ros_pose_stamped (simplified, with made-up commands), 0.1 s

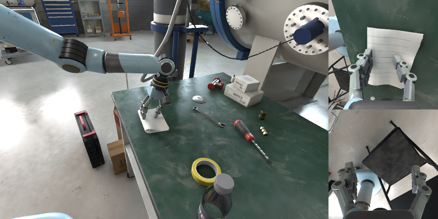R 628 -241 829, 0 0 -100, 0 -100 0, 104. L 400 569 778, -23 -19 -96, 72 62 -29, 46. Camera 652 45 1222, -27 77 -58, 94 35 3
right_pose: {position: {x: 0.6284, y: -0.2413, z: 0.8287}, orientation: {x: -1.000, y: 0.000, z: 0.001, w: 0.000}}
right_gripper: {position: 0.1040}
left_pose: {position: {x: 0.3997, y: 0.5689, z: 0.7777}, orientation: {x: -0.413, y: -0.899, z: 0.134, w: 0.065}}
left_gripper: {position: 0.0465}

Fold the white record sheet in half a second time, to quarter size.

right_pose: {position: {x: 0.6287, y: -0.2410, z: 0.8287}, orientation: {x: -1.000, y: 0.000, z: 0.000, w: 0.000}}
left_pose: {position: {x: 0.3976, y: 0.5677, z: 0.7701}, orientation: {x: -0.416, y: -0.906, z: 0.064, w: 0.030}}
left_gripper: {position: 0.0466}
